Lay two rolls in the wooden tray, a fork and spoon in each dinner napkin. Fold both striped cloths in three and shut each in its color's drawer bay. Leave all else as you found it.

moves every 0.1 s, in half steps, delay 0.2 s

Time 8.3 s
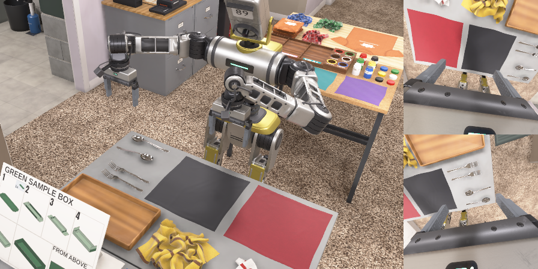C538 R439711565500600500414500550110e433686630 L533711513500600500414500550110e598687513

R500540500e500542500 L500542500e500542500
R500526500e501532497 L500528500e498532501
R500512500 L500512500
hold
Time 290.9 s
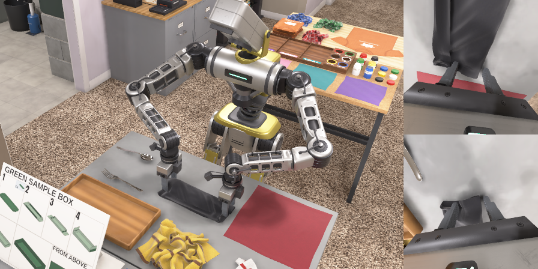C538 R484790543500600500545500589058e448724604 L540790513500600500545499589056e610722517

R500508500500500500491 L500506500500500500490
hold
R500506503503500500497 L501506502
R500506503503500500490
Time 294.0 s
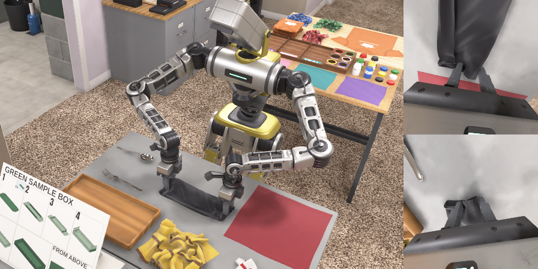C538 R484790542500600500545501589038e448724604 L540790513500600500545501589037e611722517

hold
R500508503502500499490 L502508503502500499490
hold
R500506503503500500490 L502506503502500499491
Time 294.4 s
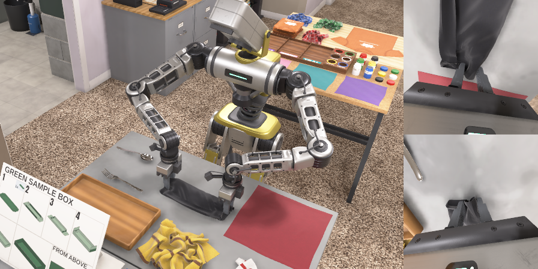C538 R483790542500600500545500589020e448724604 L540790513500600499545501589018e611722517

hold
R501508502502500499495 L501508502503500500495
R501506502500500500495
L501506502502500499500
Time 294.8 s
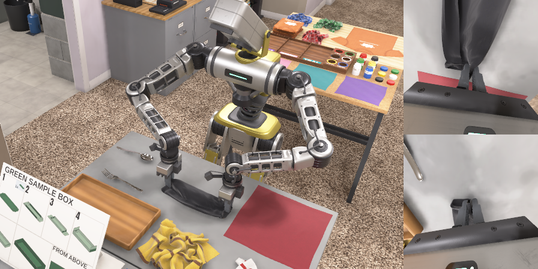C538 R483790542500600500545500589004e448724604 L540790513500600499545501589005e611722517

hold
R500508503502500499500
R500506503502500499490
hold
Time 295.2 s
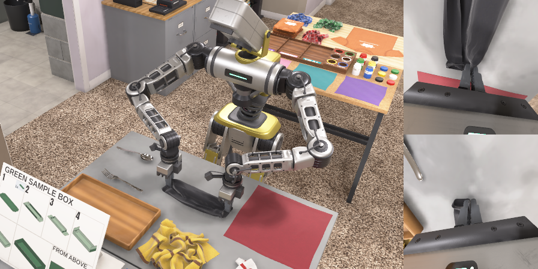C538 R484790542500600500545500589004e448724604 L540790513500600500545500589005e611722517

hold
hold
L501508502
hold
R500508503 L501506502
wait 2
R500502503 L501502502
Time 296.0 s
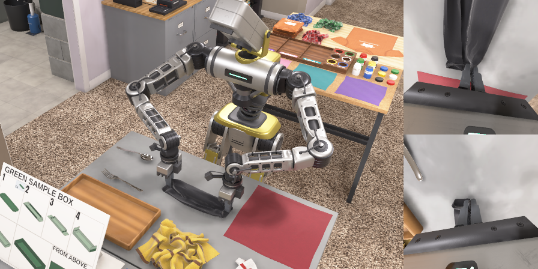C538 R484790542500600500545500589004e448724604 L540790513500600500545500589005e611722517

R498496501 L500494500
R499486498 L499486498
R499476498 L500478497
R499472498 L500474497
R498474497 L499474496
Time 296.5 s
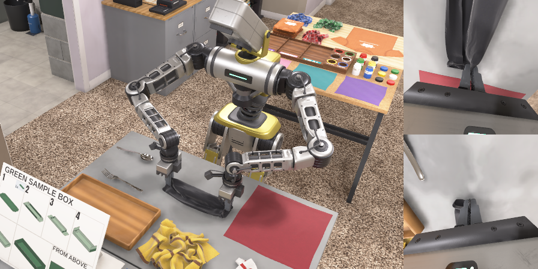C538 R483787542500600500545499589004e447723604 L540787513500600500545500589005e611721517

R496474495 L498474497
R496474495 L499474496
R498474497 L498476494
R496476495 L498476494
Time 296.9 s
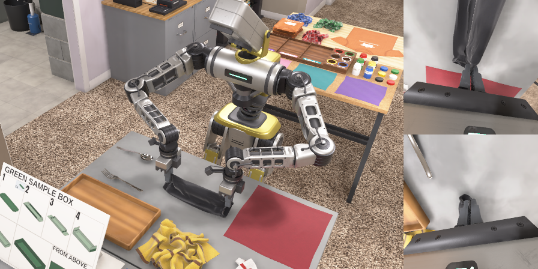C538 R483781541500600500545499589004e447720604 L540781512500600500545500589005e611719516

R495476494 L498476494
R495476494 L497476492
R496480495 L497480492
R496486495 L498486497
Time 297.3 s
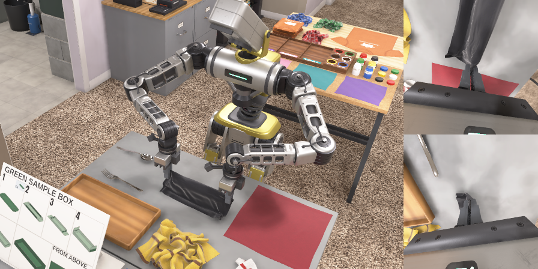C538 R482776540500600500545499589004e446718603 L539776510500600500545500589005e611716516

L499494498
hold
hold
hold
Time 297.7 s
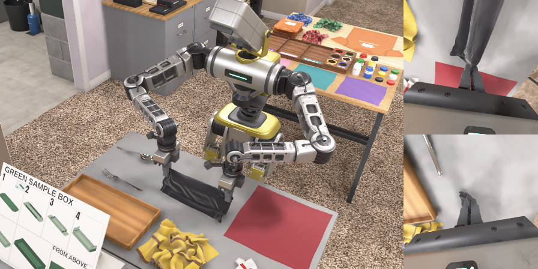C538 R481774540500600500545499589004e446717603 L539774510500600500545500589005e610716515

hold
R491490502498500501500 L494492502
R484480502497500502500 L485482504497500502500
R474470503495500504500 L475470504492500503500
R467464506492500503500 L468462505492500503500
R459464507491500505500 L462464510492500503500
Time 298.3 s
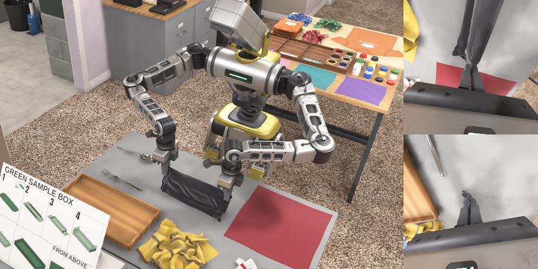C538 R479771540499600499545501589004e444715605 L536771510499600499545502589005e608715515

R455470508491500505500 L457470513491500505500
R452480510491500507500 L454480516491500507500
R449490513491500507500 L451488516491500507500e466492499
R447496514489500506500 L450496517491498507500
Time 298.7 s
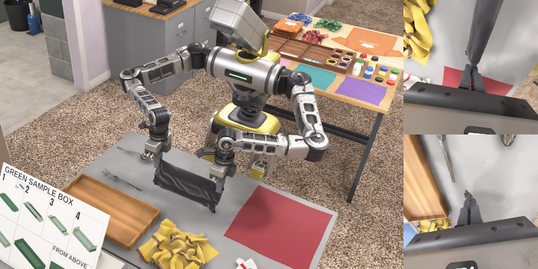C538 R470764542496600492545509589004e440712612 L527764513495600492545509589005e601713514

R446496515489500506500 L451500518491498507500
R446498515489498506500 L451500518490498510500
R447498514491498507500 L451498518491498512500
R448498515491498507500 L451498518493498511500
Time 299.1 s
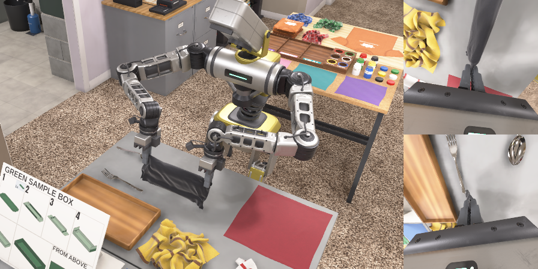C538 R458763545491598484544518588004e436711622 L516763517490598485544518588005e592712515

R450498517491498507500 L449500520493498511500
R450498517489498506500 L451500521493498511500
R450498517489498506500 L452498523493498511500
R450498517492498506500 L451498521494496512500
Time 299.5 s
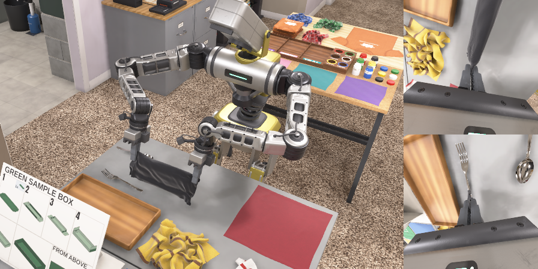C538 R447762548486596477541527587004e433710631 L505763521482596479540526588005e584714517

R451500518492498506500 L454500519494496512500
R458500515492498506500 L464500516495498509500
R470500511494498505500 L474498513498498507500
L485500507
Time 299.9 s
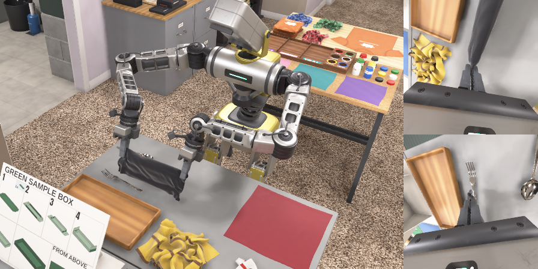C538 R436762552482594470539534586004e432709640 L495763525475593475536533587005e577715519

R496500501 L496500501498500501500
hold
hold
hold
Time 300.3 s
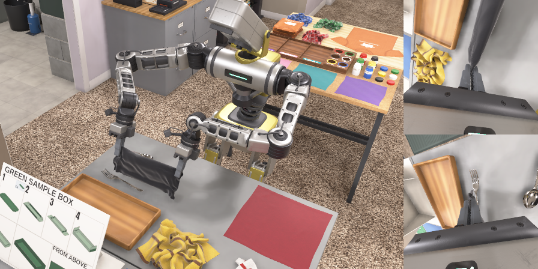C538 R433762553481593468537537585004e432709642 L492763527473592473534535587005e576716520

B502500498
B511500489
B524499476
R497502500 B532499468
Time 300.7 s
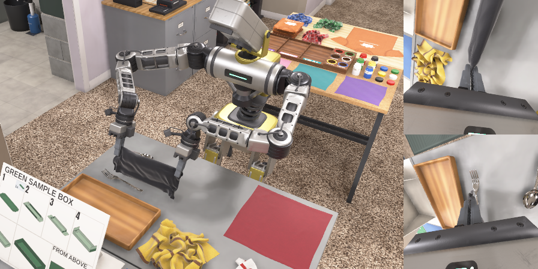C538 R432762553480593469538537585004e431709642 L490762526472592474535536587005e574715518

L496502498 B529500472
B515500485
R503496500 L504496502
hold
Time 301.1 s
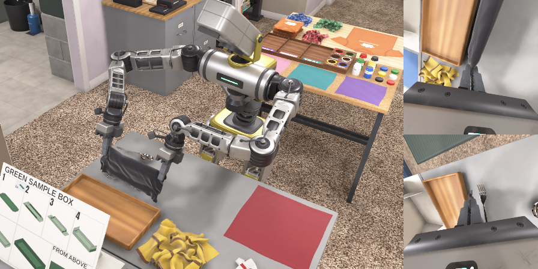C538 R420763553479593470545536582004e427709642 L476763522471593476542535584005e559715508

hold
hold
hold
hold
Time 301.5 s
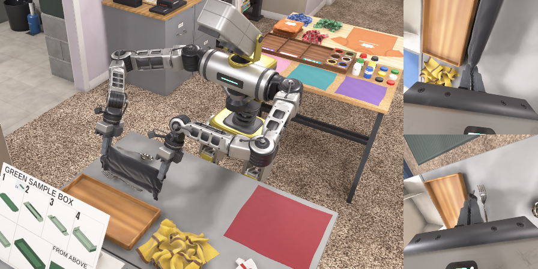C538 R421762554478593470545537582004e427709642 L477763522471592476542535584005e560715508

hold
hold
hold
hold
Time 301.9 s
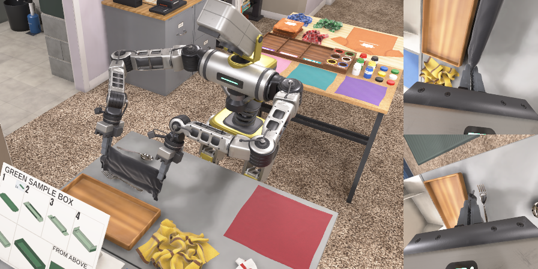C538 R421762554478593470545537582004e427709642 L477763522471592476542535584005e560715508

hold
hold
hold
hold
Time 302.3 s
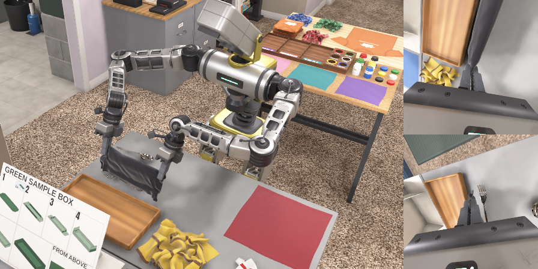C538 R421762554478593470545537582004e427709642 L477763522471592476542535584005e560715508

hold
hold
R496502496499500501500 L496502496499500501500
R492506491497500503500 L490506490497500503500
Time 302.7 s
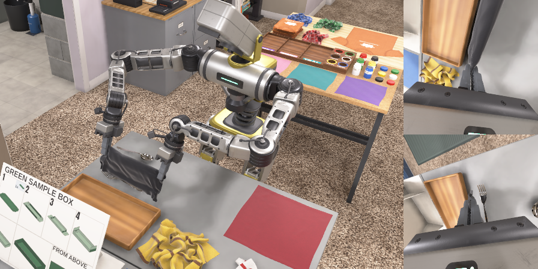C538 R421762554478593470545537582004e427709642 L477763522471592476542535584005e560715508

R488510484494500503500 L488510484494498503500
R484512480493498504500 L485512481493498504500
R481512480493498504500 L482512478491498505500
R482512478493500504500 L484514477493498504500
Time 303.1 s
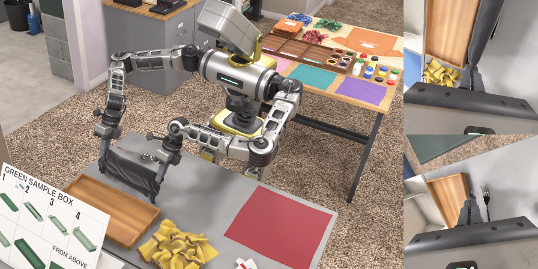C538 R418764551476591467543540581004e427710641 L474765519469591472540539583005e559716509

R484512477494500505500 L487514477494498505500
R485514478494500505500 L487514477494500505500
R487514477494500503500 L487512477494500503500
R485514476496500501500 L485512478496498504500
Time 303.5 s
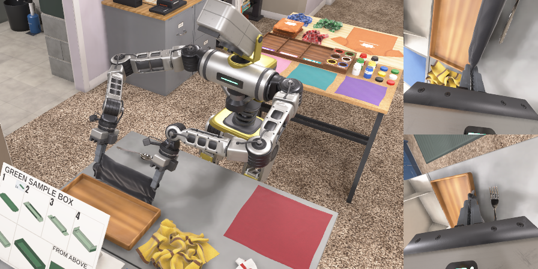C538 R414767546474589463542545579004e428712638 L471768514466588468538545581004e558718510

R487514477497500503500 L487514477
R488514478497500503500 L488514476498500504500
R487514477497500503500 L487514477498500504500
R487514477497500503500 L487514477498500504500
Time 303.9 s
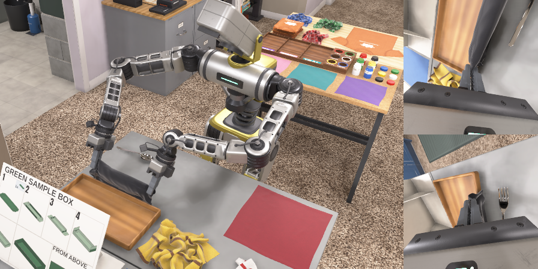C538 R411771540472588461541548578004e428714634 L467771509464587466536547580004e557719510

R485512478496500501500 L487514477500500506500
R487512477 L488512476500500506500
R485512476497500503500 L487510474498500504500
R485512476 L485510476498498504500
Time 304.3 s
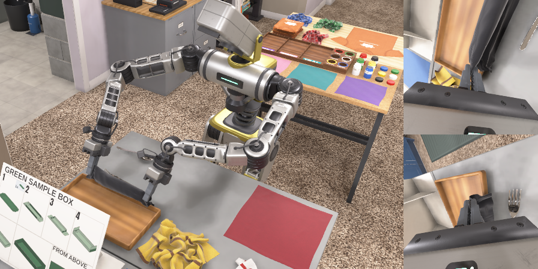C538 R408774535472587459541550577004e429716629 L465774504461585465535549580004e557721511

R485510476497500503500 L485512476
R485510476 L487512477497500503500
R487510477497500500500 L488510476498500504500
R487510477 L488510476
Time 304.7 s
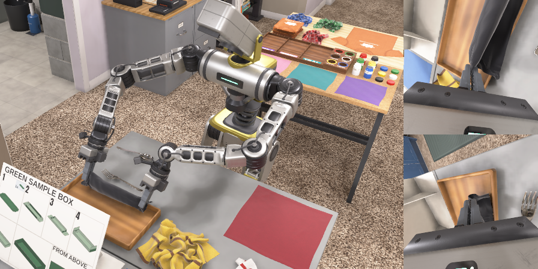C538 R405776530470585457540552576004e430718624 L461777498459584464533550580004e555722513

R485510476499500501500 L485510476500500503500
R485512476497500503500 L485510476
R485512476 L487510474498498504500
R487512477 L488512476
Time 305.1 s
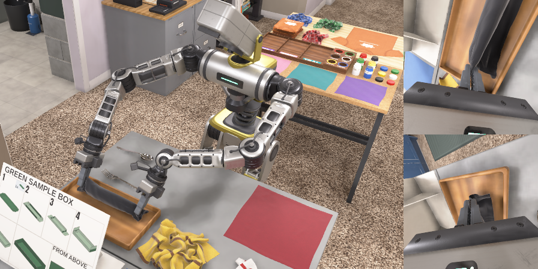C538 R402779524470585456539553575004e432720618 L458779493458583464532551580004e553723515

R487510477499500501500 L488512476500500503500
R487512474 L488512476500500503500
R487512474499500501500 L487512477500500503500
R487510477 L487512477500500503500
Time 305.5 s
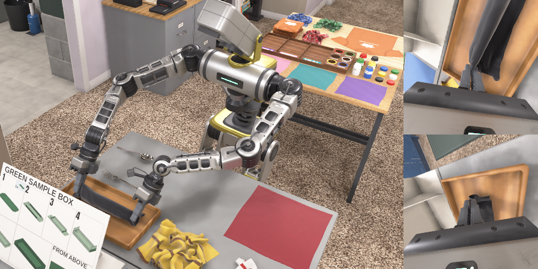C538 R399782519470584455539554575004e435721611 L455782488456582464530552580004e550724517

R489508483499500501500 L489510480
R493506487 L493508484
R496504493
L499500499
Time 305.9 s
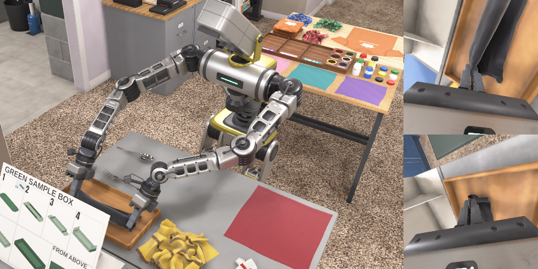C538 R397784515469584455539554575004e438722606 L453784483455582464530552580004e546724520

hold
hold
hold
R497500497 L499498496
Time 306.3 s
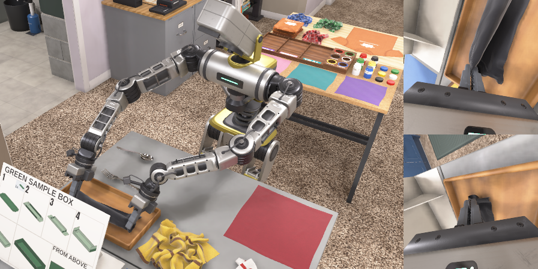C538 R396784514469584455539554574004e438722605 L453784483455582464530552580004e546724520

R496498493 L496498493
R495498489 L492498488
R493498487 L492498486
R496492493 L497494491
